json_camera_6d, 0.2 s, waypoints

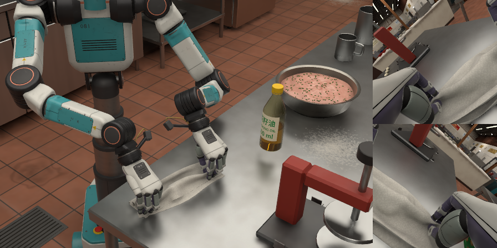R -96 220 1302, 0 84 55, 66 41 -63, 0, tips 17 43 119, 21 58 122, 4 58 121, -12 55 119, -28 57 107. L 64 146 1417, 1 85 53, -61 -41 67, 0, tips 17 -43 119, 21 -58 122, 4 -56 122, -12 -54 120, -28 -56 107. Camera 914, 1 -84 -55
{"right": {"position": [-0.096, 0.220, 1.302], "rotation": [0.748, -0.362, 0.556, 0.663, 0.409, -0.627], "gripper": 0.000, "thumb": [0.017, 0.043, 0.119], "index": [0.021, 0.058, 0.122], "middle": [0.004, 0.058, 0.121], "ring": [-0.012, 0.055, 0.119], "little": [-0.028, 0.057, 0.107]}, "left": {"position": [0.064, 0.146, 1.417], "rotation": [-0.791, 0.328, -0.517, -0.612, -0.414, 0.674], "gripper": 0.000, "thumb": [0.017, -0.043, 0.119], "index": [0.021, -0.058, 0.122], "middle": [0.004, -0.056, 0.122], "ring": [-0.012, -0.054, 0.120], "little": [-0.028, -0.056, 0.107]}}

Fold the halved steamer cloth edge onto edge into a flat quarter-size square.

{"right": {"position": [-0.098, 0.223, 1.305], "rotation": [0.750, -0.362, 0.554, 0.662, 0.418, -0.622], "gripper": 0.000, "thumb": [0.017, 0.053, 0.115], "index": [0.021, 0.050, 0.120], "middle": [0.004, 0.056, 0.121], "ring": [-0.012, 0.055, 0.119], "little": [-0.028, 0.056, 0.107]}, "left": {"position": [0.064, 0.150, 1.421], "rotation": [-0.791, 0.330, -0.516, -0.612, -0.424, 0.667], "gripper": 0.000, "thumb": [0.017, -0.053, 0.115], "index": [0.021, -0.049, 0.119], "middle": [0.004, -0.053, 0.121], "ring": [-0.012, -0.052, 0.120], "little": [-0.027, -0.055, 0.107]}}
